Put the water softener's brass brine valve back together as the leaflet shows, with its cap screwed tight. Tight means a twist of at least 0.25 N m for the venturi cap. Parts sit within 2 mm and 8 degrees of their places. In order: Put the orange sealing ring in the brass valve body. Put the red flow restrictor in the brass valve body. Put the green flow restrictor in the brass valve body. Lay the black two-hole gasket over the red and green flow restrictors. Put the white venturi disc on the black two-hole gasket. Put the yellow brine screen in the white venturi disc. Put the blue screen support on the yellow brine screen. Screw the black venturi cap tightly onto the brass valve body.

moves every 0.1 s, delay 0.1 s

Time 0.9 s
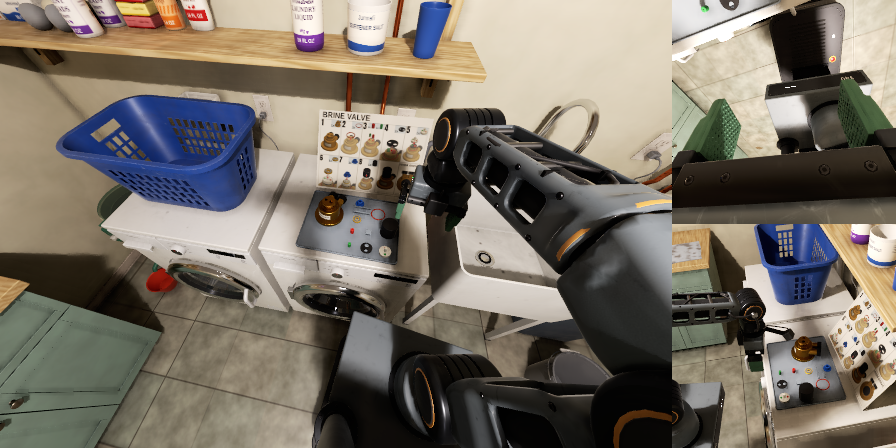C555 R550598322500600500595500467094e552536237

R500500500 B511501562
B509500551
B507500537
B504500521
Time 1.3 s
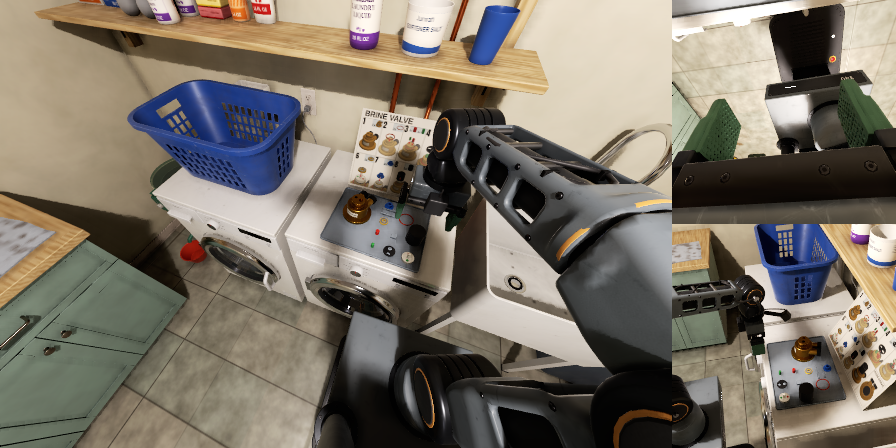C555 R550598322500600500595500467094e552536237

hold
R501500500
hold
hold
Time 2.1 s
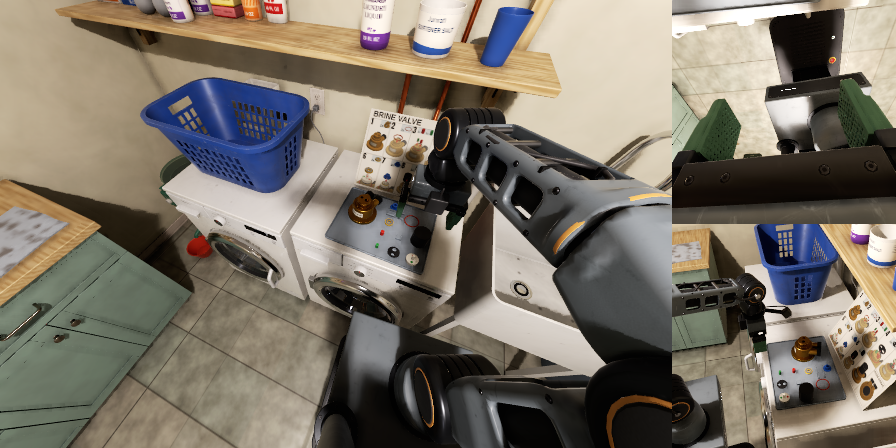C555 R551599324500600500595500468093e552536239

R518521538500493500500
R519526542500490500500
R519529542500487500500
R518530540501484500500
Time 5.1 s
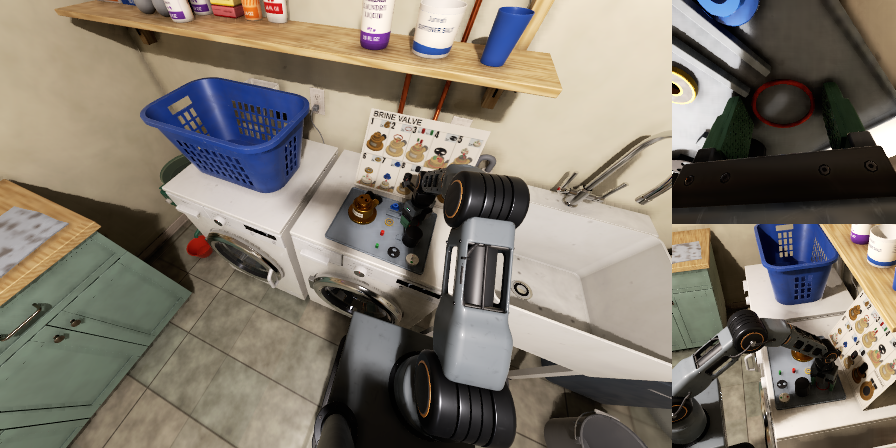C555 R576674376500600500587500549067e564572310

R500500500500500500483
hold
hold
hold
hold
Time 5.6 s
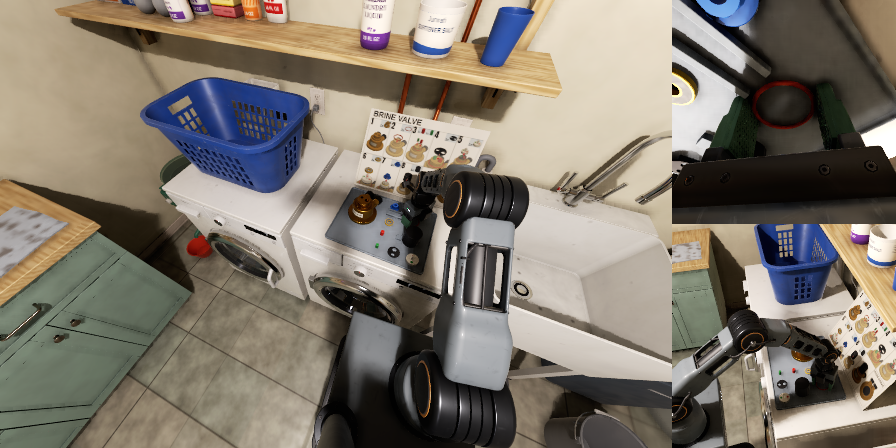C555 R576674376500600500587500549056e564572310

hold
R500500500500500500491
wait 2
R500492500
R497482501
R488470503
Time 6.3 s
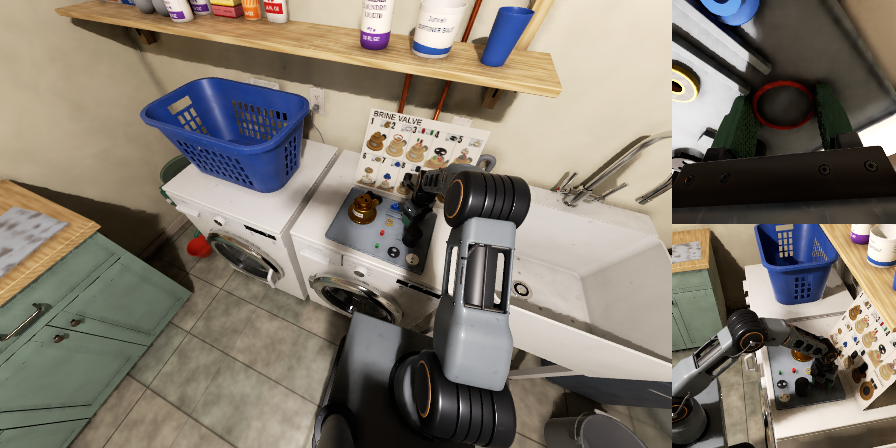C555 R576672376500600500587499549055e564571310

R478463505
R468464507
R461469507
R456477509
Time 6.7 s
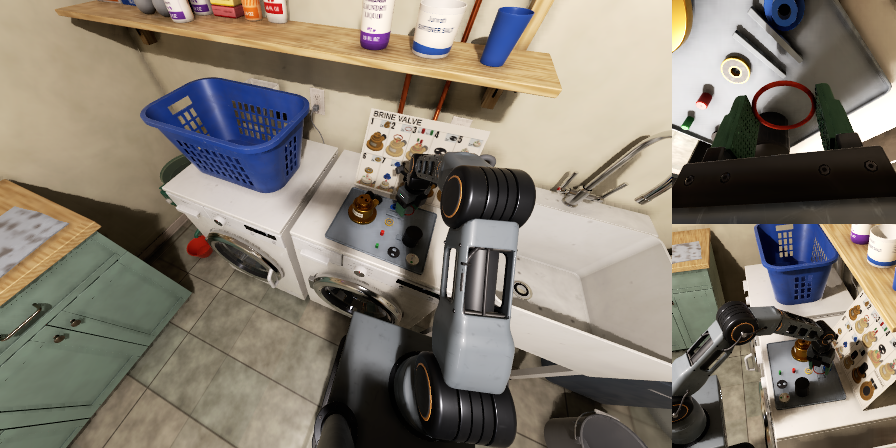C555 R565658378501600500587499548055e559565306

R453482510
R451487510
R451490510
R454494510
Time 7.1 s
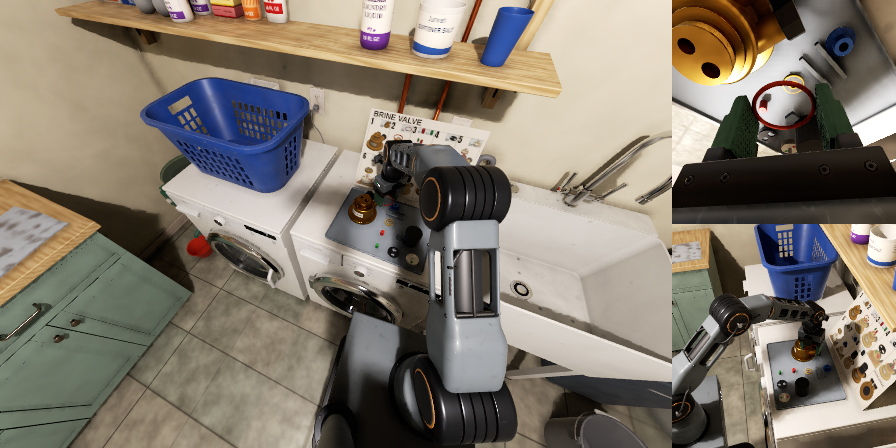C555 R545650382501600500587499548055e550564306

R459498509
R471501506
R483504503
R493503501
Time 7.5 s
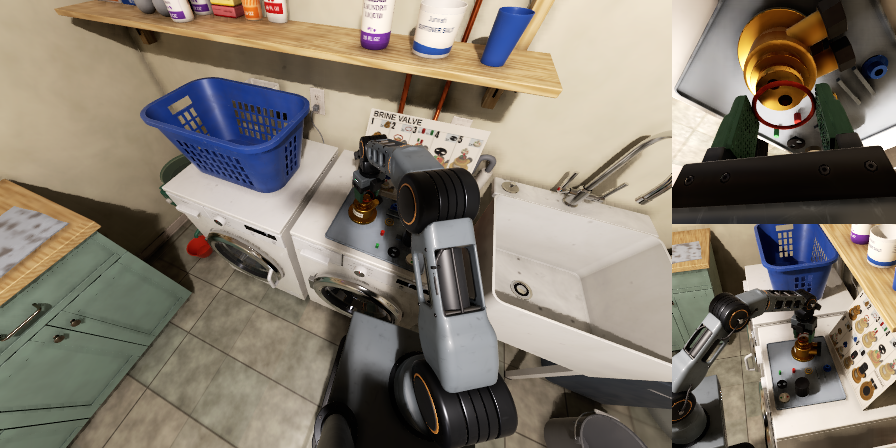C555 R530650386501600500587499549055e542568308

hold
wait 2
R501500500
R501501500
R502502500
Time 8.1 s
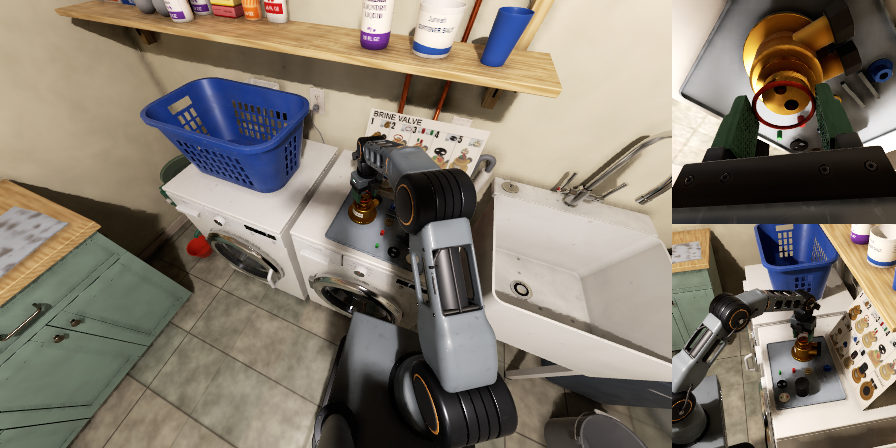C555 R529650386500600500587500549055e542568308

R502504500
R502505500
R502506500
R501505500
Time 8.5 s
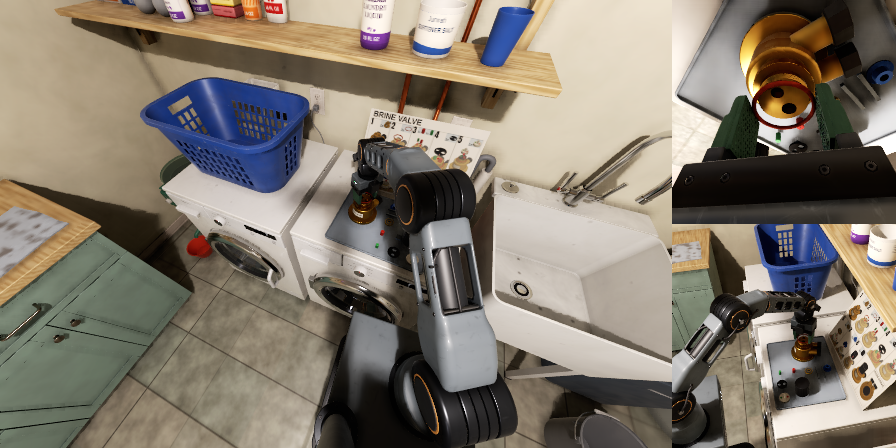C555 R530652386500600500587500549055e542569309

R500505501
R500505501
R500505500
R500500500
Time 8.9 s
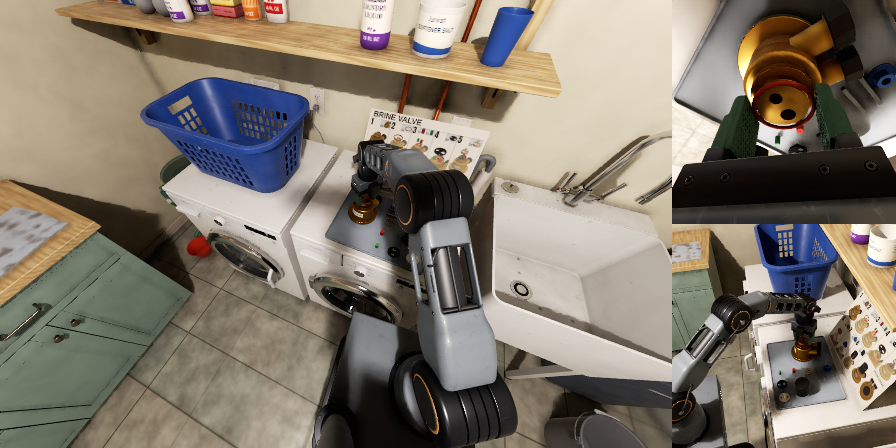C555 R530654386500600500587500549055e542570310

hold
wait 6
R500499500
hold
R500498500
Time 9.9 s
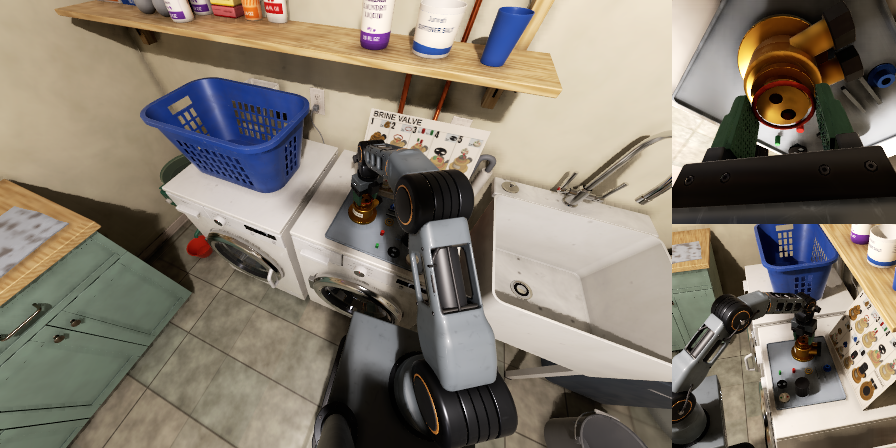C555 R530653386500600500587500549055e542570309

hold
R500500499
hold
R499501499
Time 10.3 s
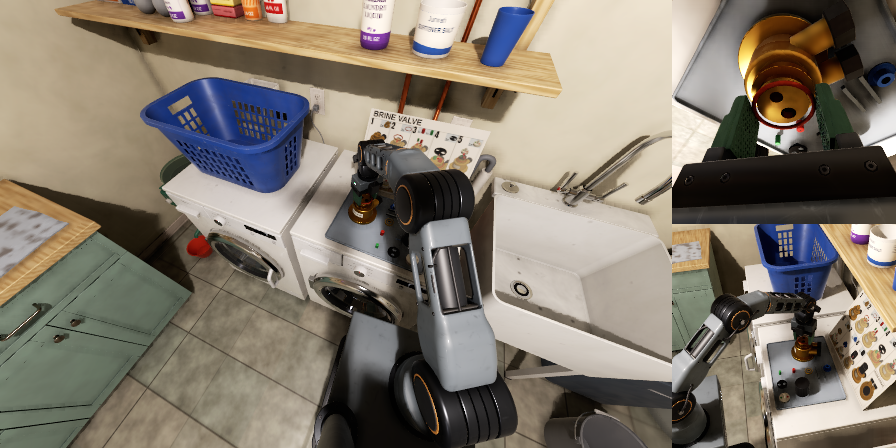C555 R530653386500600500587500549055e542570309

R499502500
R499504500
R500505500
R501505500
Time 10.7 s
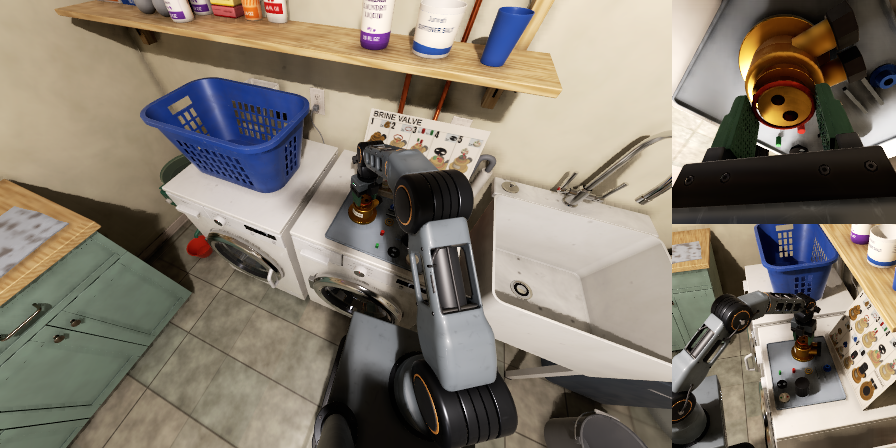C555 R529654386500600500587500549055e542570309

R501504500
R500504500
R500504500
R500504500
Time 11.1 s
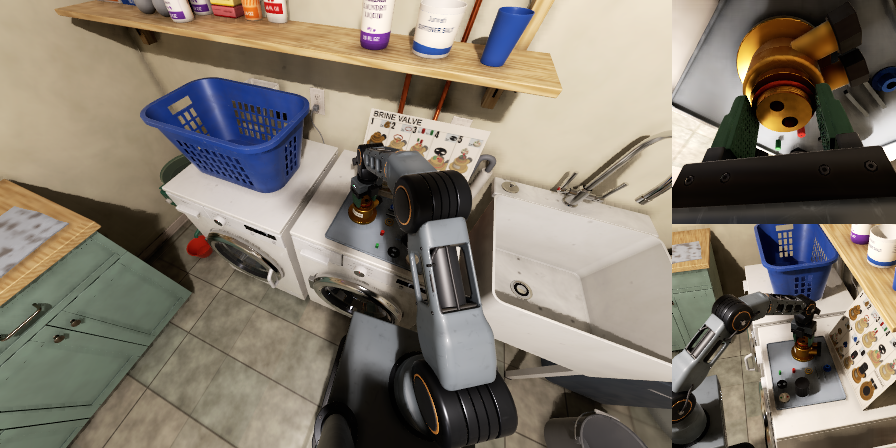C555 R529656386500600500587500549055e542571310

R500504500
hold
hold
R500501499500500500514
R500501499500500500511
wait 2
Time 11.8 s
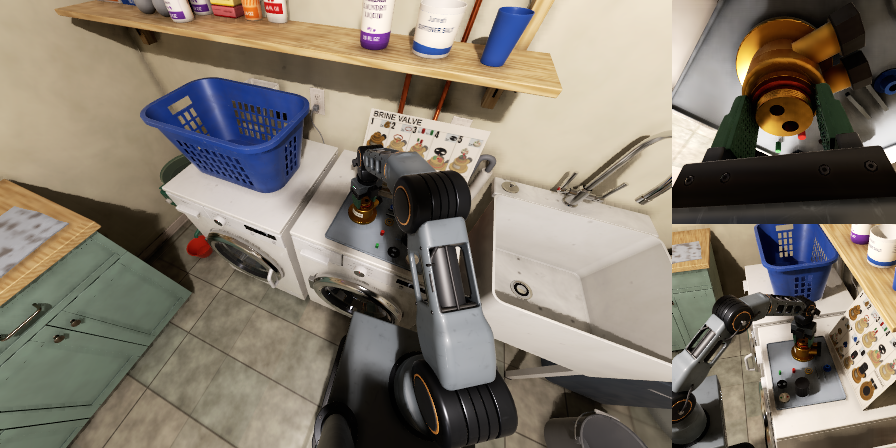C555 R529657386500600500587500549055e541571310

hold
R500501500
hold
hold
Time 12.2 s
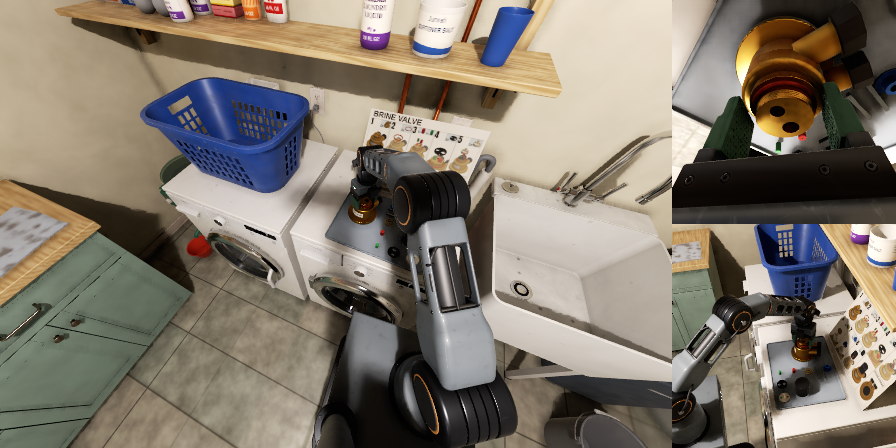C555 R529658386500600500587500549066e542571310

hold
R500492500
R501482499500500500460
R503470495500500500460
R506467489500500500460
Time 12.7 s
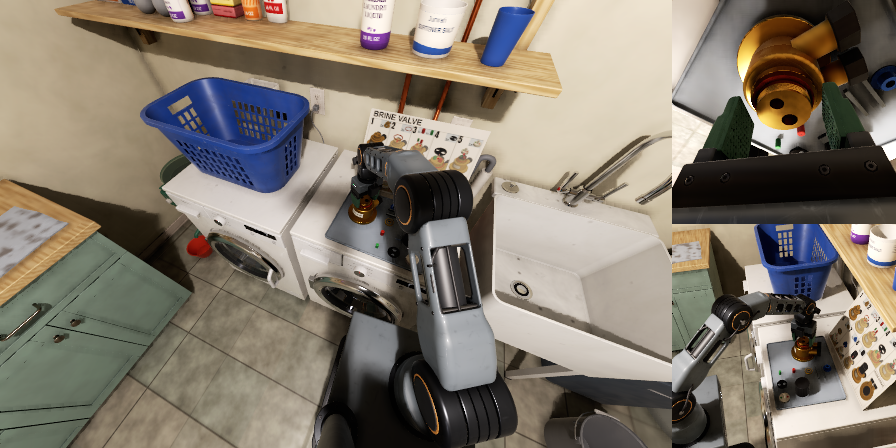C555 R530654385500600500587500549066e542570309

R513483478500500500462
R521507468
R523523465
R522528467
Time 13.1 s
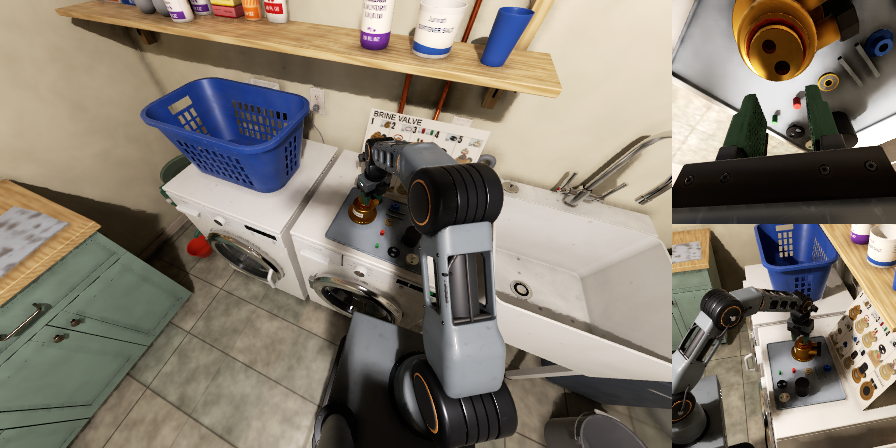C555 R535648377500600500587500549035e545560302

R519530472
R516529478
R510524485
R504517492
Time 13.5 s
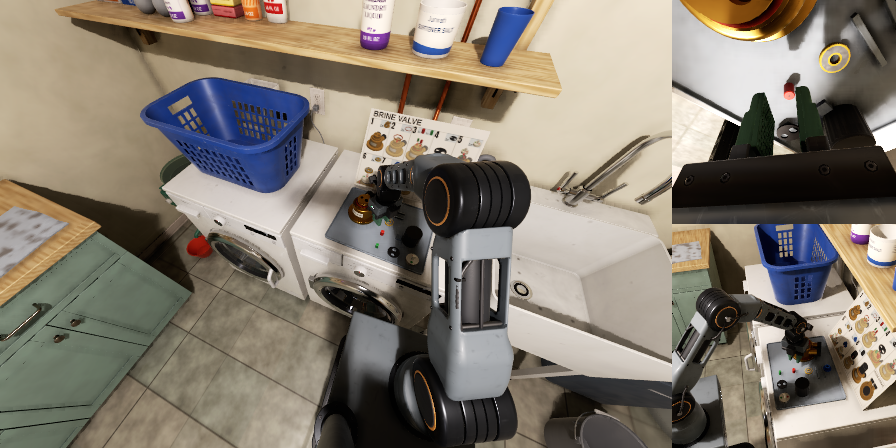C555 R543660365500600500587500549024e548557299

R501509497
hold
hold
hold
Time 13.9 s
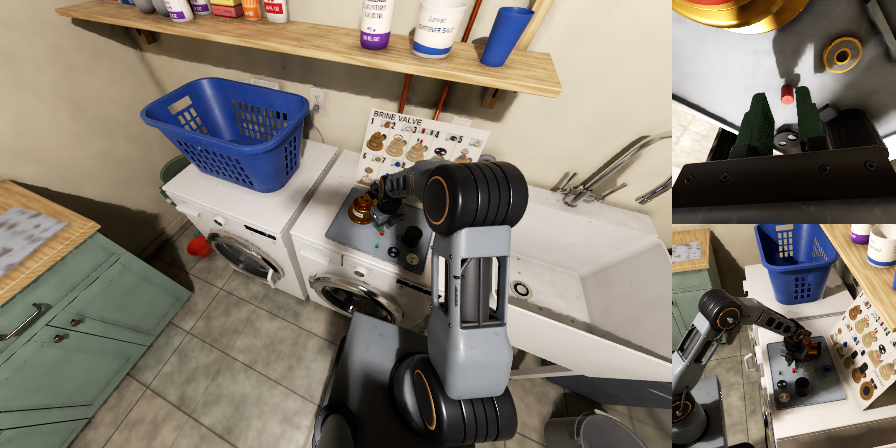C555 R544665362500600500587500549024e548558300

R501504501
R501509501
R501513501
R501515501
R501512501
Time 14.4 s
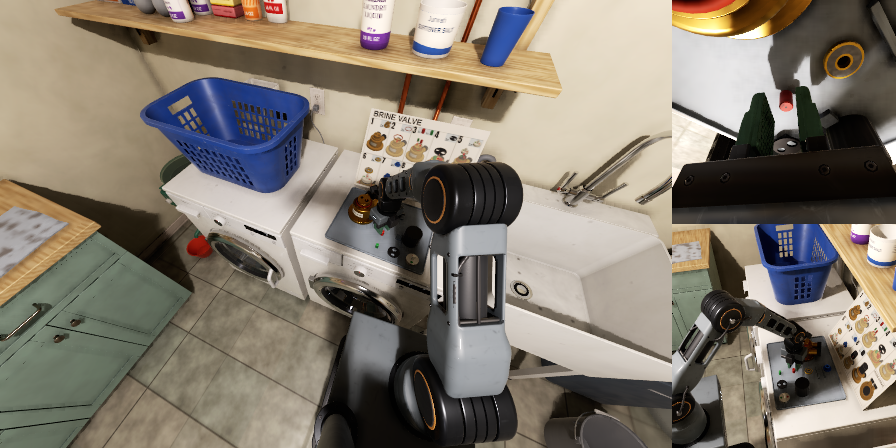C555 R544668363500600500587500549024e548560302

R501508500
hold
hold
R500500500500500500487
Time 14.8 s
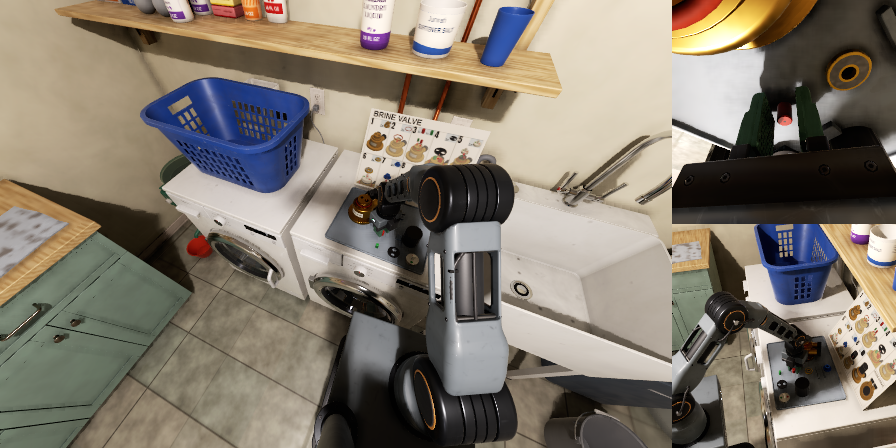C555 R545672363500600500587500549024e548562304

hold
hold
hold
hold
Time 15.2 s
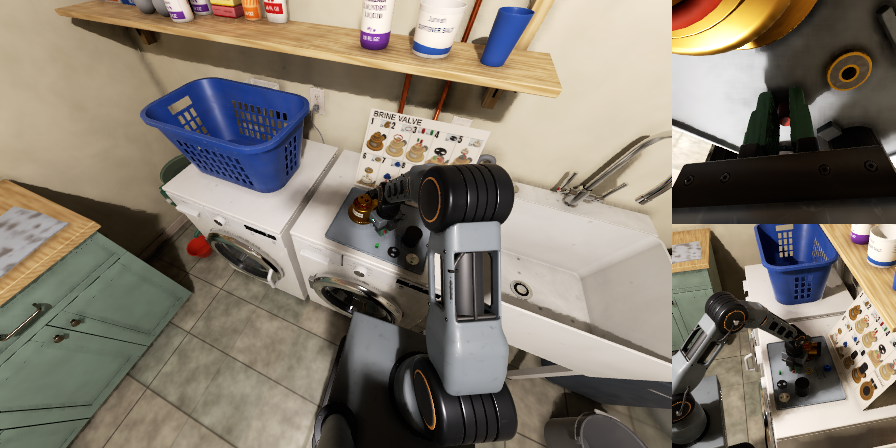C555 R545672363500600500587500549013e548562304

R500500500500500500496
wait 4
R499491501
R497480503500499500500
R493468509
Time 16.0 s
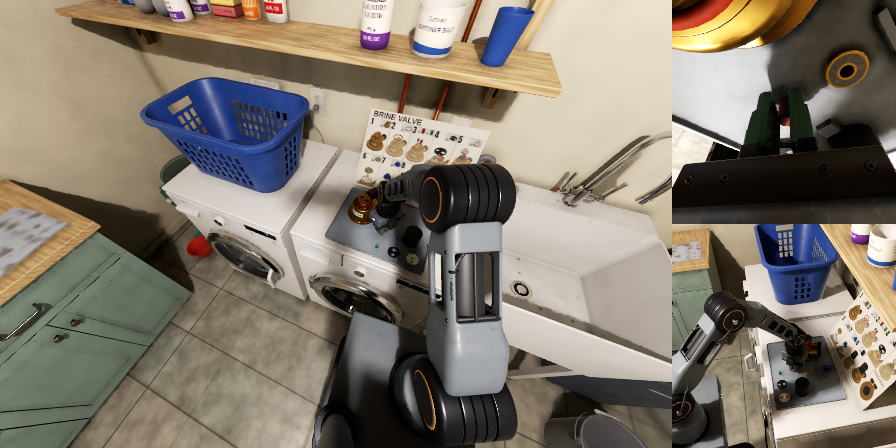C555 R544670363500600500587500549013e548561303

R489462517500498500500
R483462527500497500500
R478467533500496500500
R477475536500496500500
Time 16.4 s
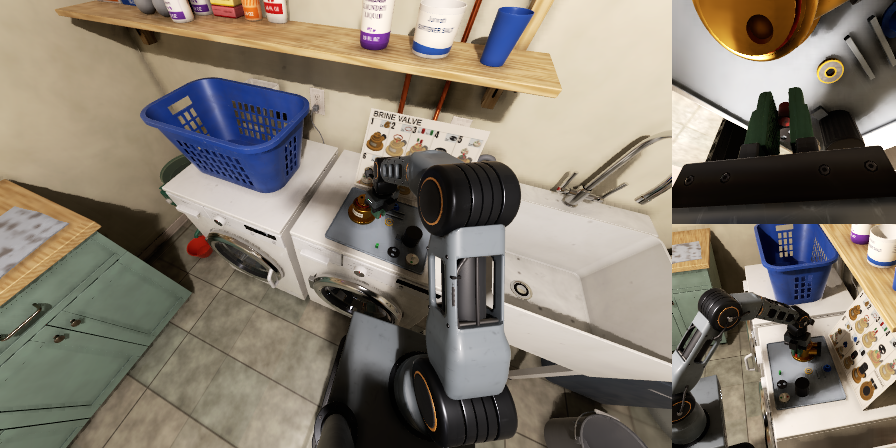C555 R539654372500600500586499552013e547558300

R479483534500496501500
R485492525500497501500
R490499515
R495501507
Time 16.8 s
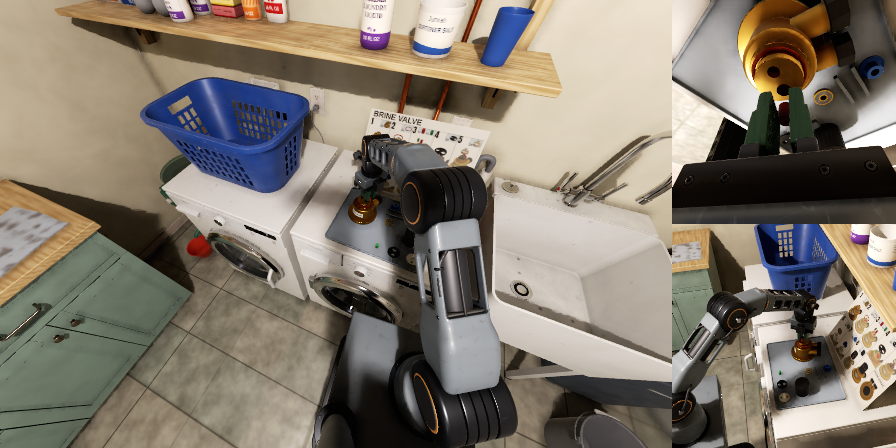C555 R531648384500600500583500556013e543566306

hold
hold
hold
R500501500
hold
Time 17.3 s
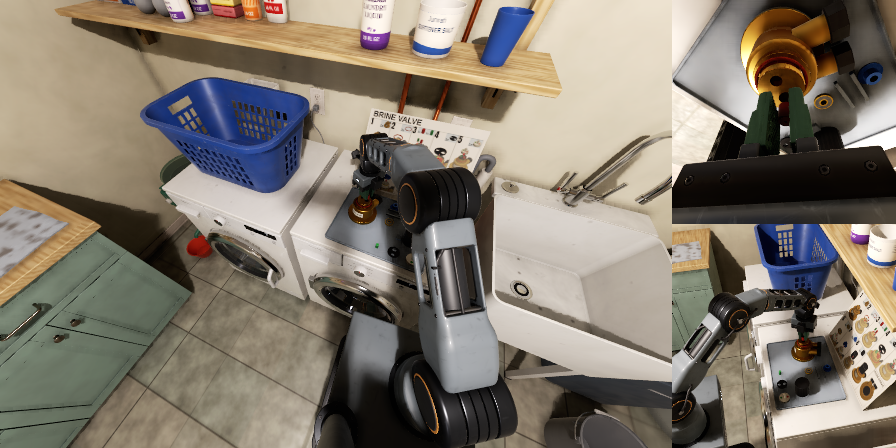C555 R530648385500600500583500556013e542567308

R501503501
R501504500
R501505500
R501505500
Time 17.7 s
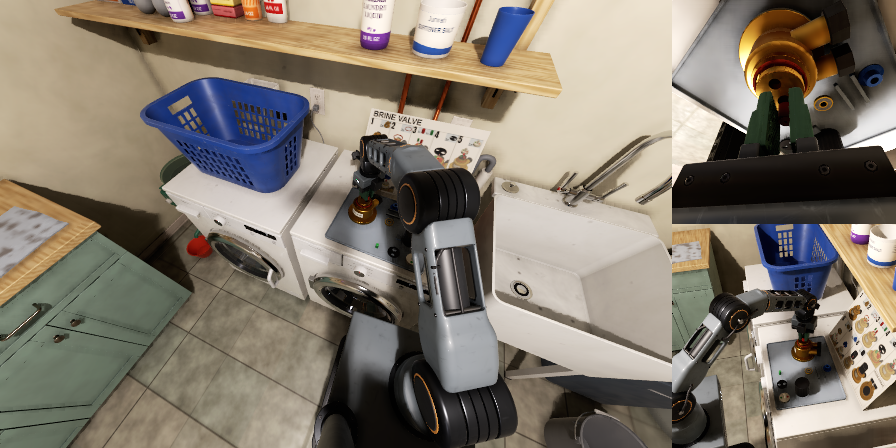C555 R530650386500600500583500556013e542568308

R501505500
R500505500
R500505500
R500505500
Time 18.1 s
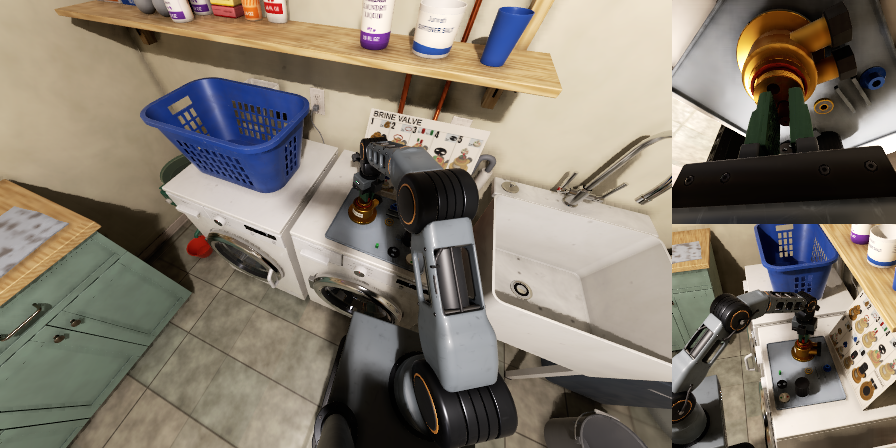C555 R531651386500600500583500556013e542569309

R500507500
R500508500
R500500500
hold
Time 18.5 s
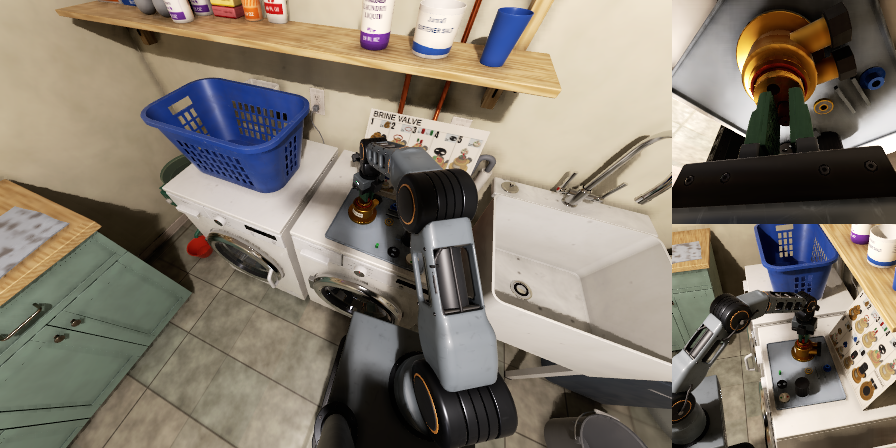C555 R531651386500600500583500556013e542569309

hold
hold
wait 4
R500499499
hold
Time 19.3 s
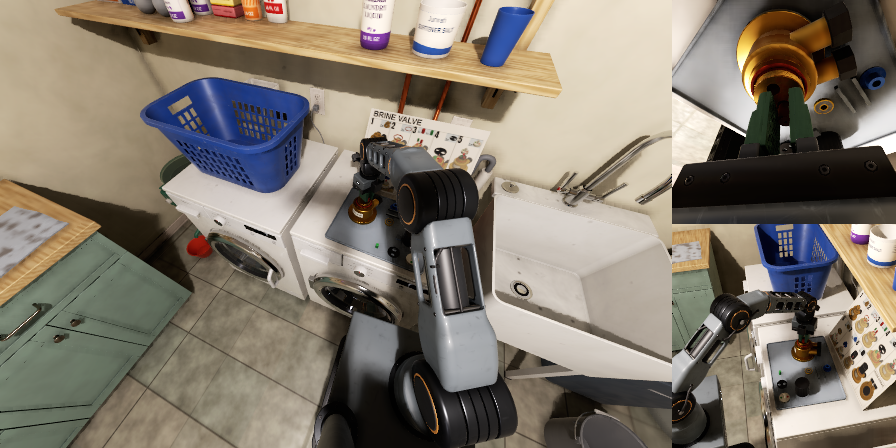C555 R531651386500600500583500556013e542569309

R500499500
R499499500
R499500500
R499501500
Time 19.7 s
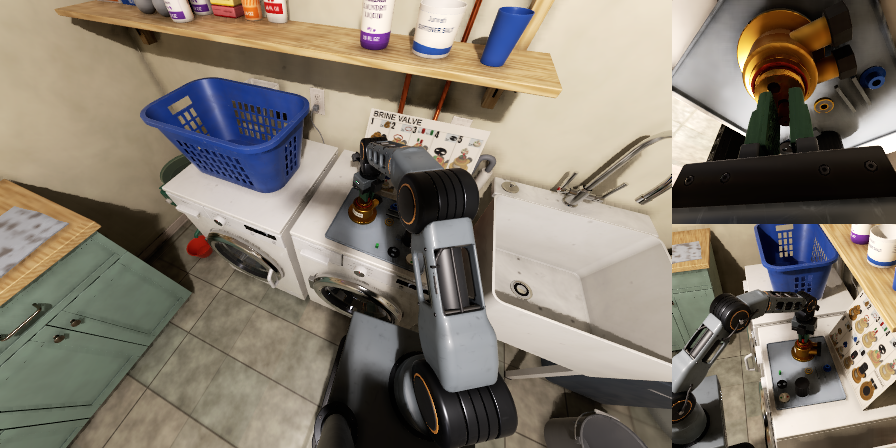C555 R531651385500600500583500556013e542568308

R500502500
R501503500
R501504500
R500505500
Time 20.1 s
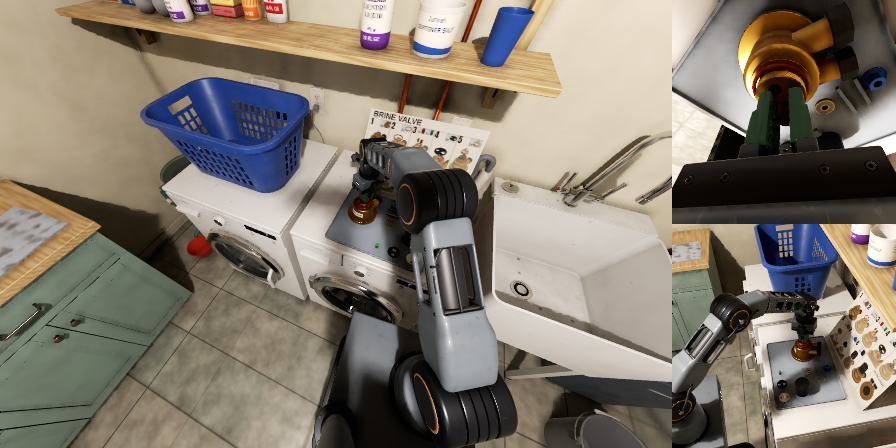C555 R530652386500600500583500556013e542569308

R501505499
R501503499
R501503500
R501503500
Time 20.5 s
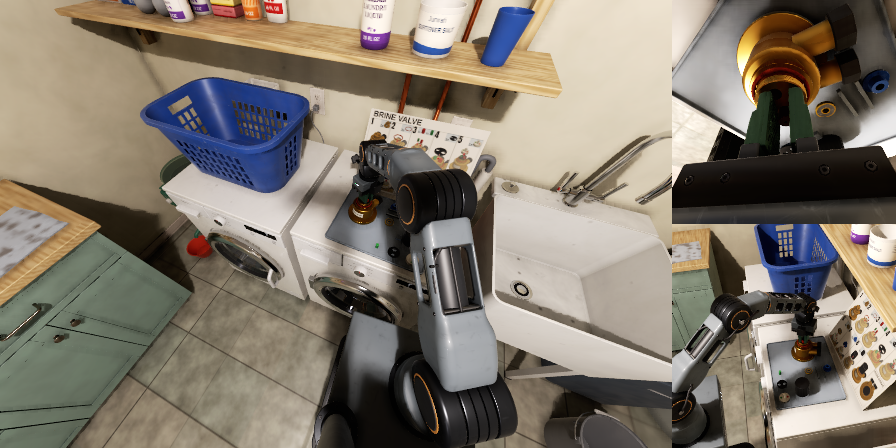C555 R530653386500600500583500556013e542569309

R501503500
hold
hold
R500500500
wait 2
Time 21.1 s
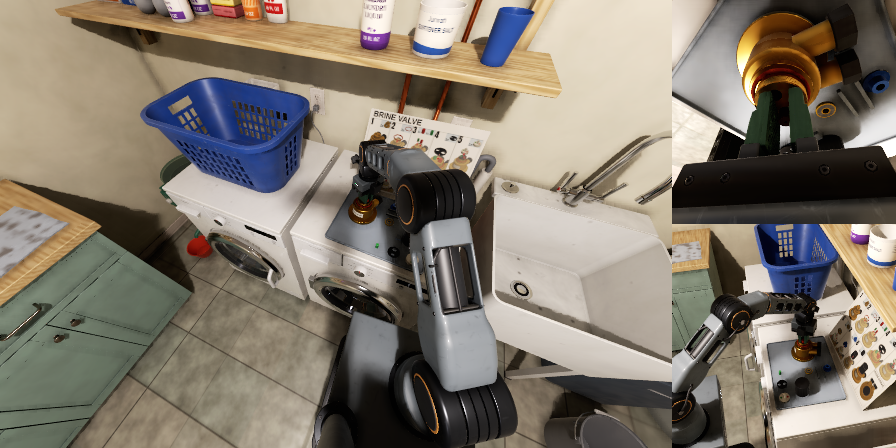C555 R530653386500600500583500556013e542569309

hold
R501500500500500500514
R501500500500500500508
hold
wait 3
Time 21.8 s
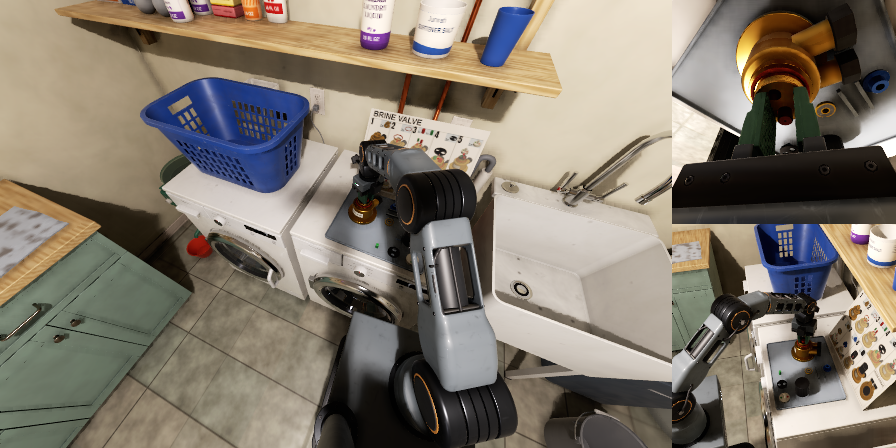C555 R530653386500600500583500556021e542569309

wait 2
R500492500
R501484497500499500500
R504480482500497500500
R507483466500496500500
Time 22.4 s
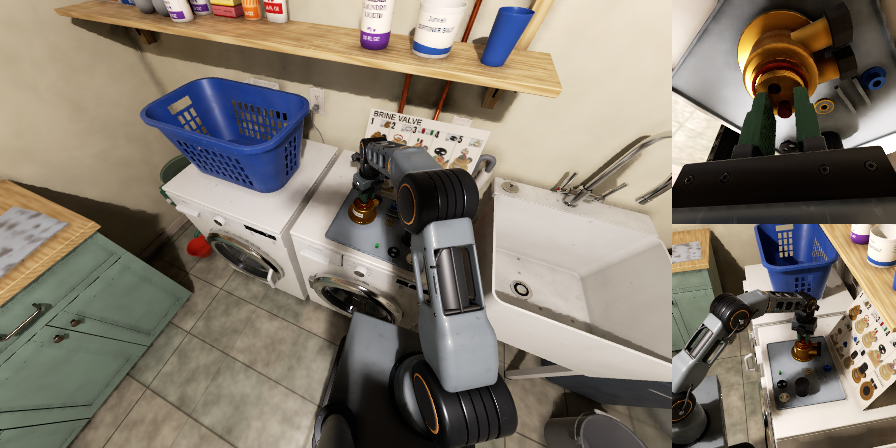C555 R531650385500600500582500557021e542568308

R509494456500494500500
R510508452500493500500
R510519451499493500500
R509525452499494500500
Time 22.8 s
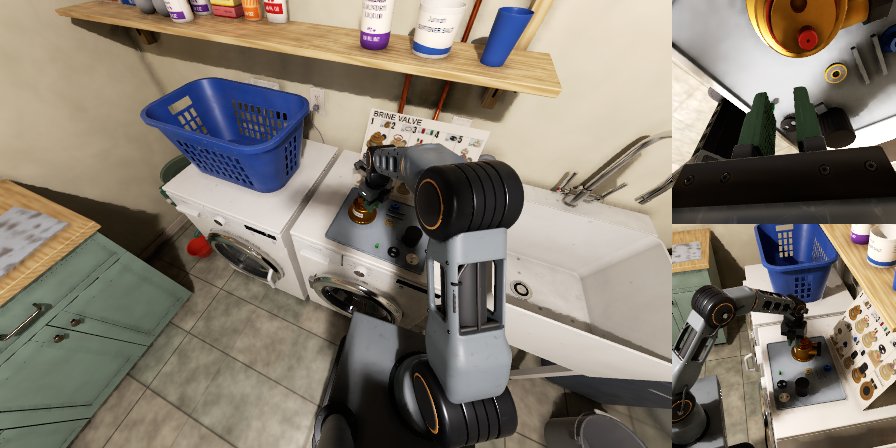C555 R534648368500600501578500563021e545554296

R507530459500495499500
R506531469500496499500
R504526482499497500500
R502517492
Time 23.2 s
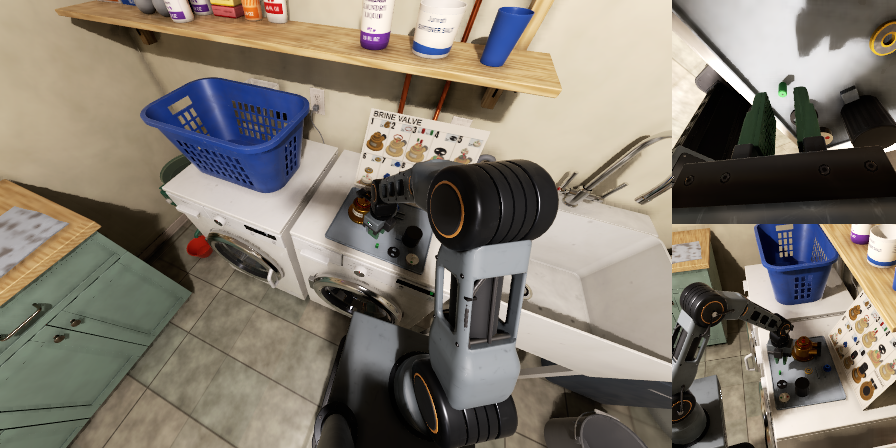C555 R537660351500600501572499569021e545550291

R500509498
hold
hold
hold
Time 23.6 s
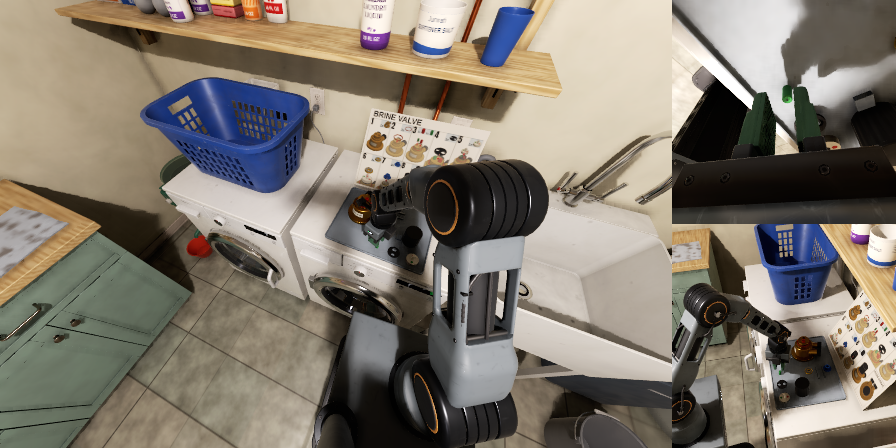C555 R538665348500600500571500570021e545552292

R500504501
R501509501
R501514501
R501515500
R501512500
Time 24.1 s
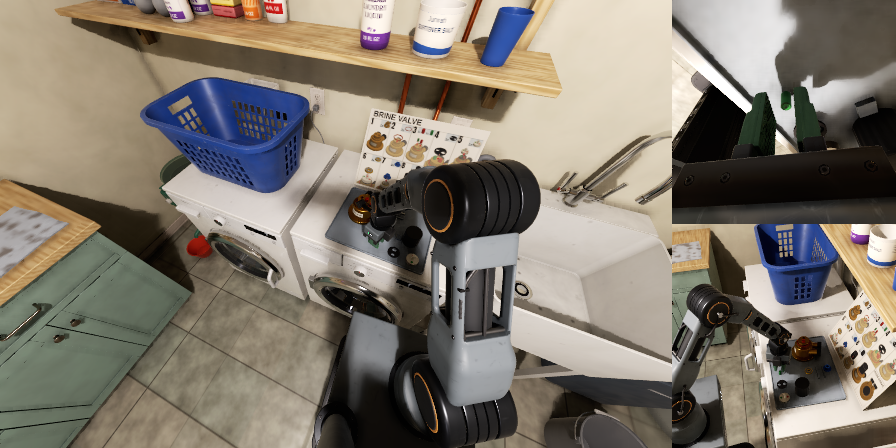C555 R538668349500600500572500570021e545553295

R501508500
R500504500
hold
hold
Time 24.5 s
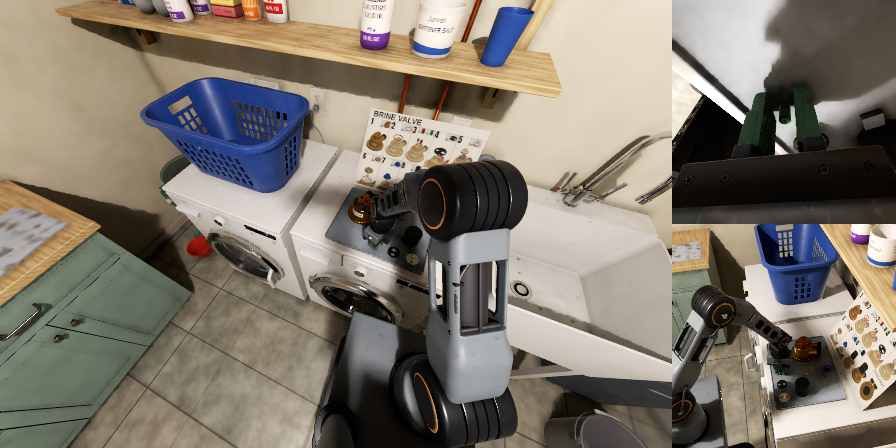C555 R538672349500600500572500570021e545555297

R500500500500500500488
hold
hold
hold
hold
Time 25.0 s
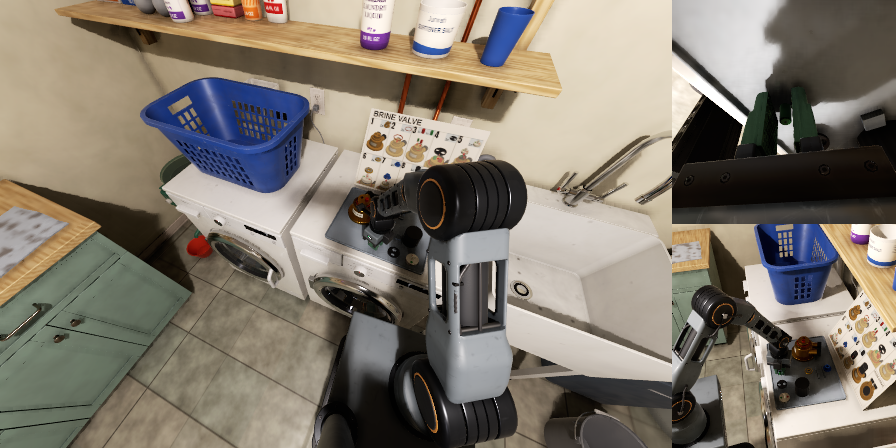C555 R538672349500600500572500570013e545555297

hold
R500499500500500500497
hold
hold
hold
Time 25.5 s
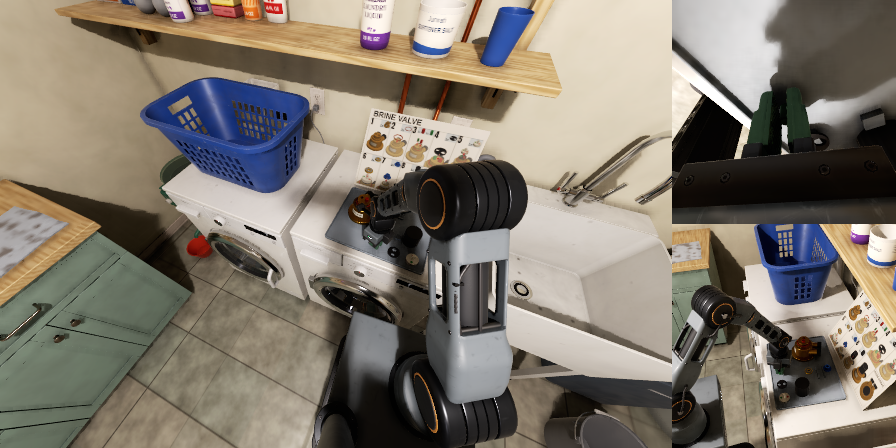C555 R538672349500600500572500570010e545555297

R500491502
R498480506500499500500
R495469516500497500500
R491463527500495500500
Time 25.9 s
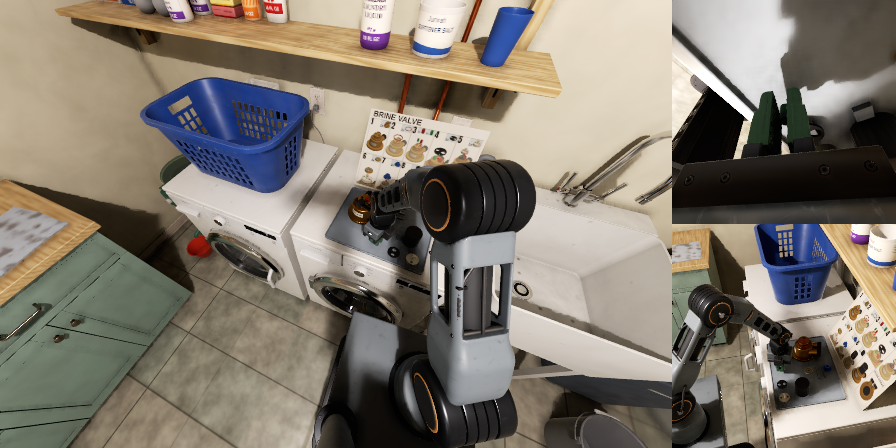C555 R537666351500600500571500571010e545554295

R489464537500493500500
R488469541500492500500
R486475545500491500500
R485479547500491500500
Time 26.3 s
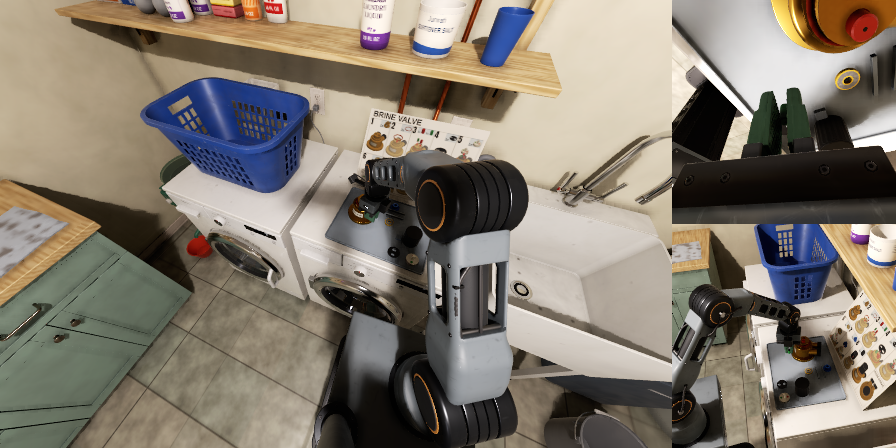C555 R533652367500600500563500578010e544555296

R485486547500491500500
R486494544500492500500
R490503531501494500500
R495508517
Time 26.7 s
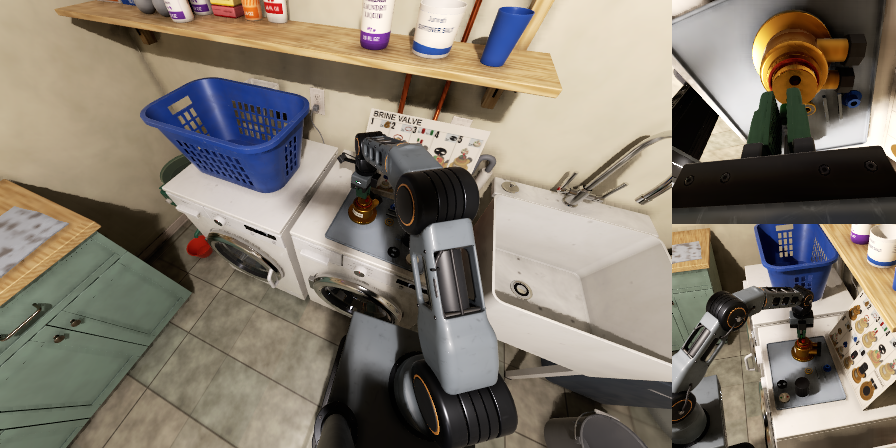C555 R527647386501600499553500585010e541567307

R499506506501499501500
R500502502
hold
R500500500
hold
